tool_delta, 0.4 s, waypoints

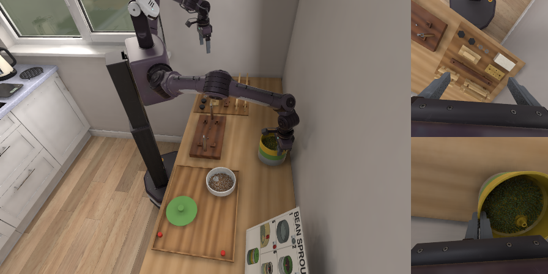R 298 846 664, 0 100 0, -5 0 100, 2. L -42 583 1263, 0 100 0, -33 0 95, 110. Base. Camera 956, -5 73 68, 100 7 0

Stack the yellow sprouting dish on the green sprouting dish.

R500499501500500500525 L500500499500500500500 B500500500
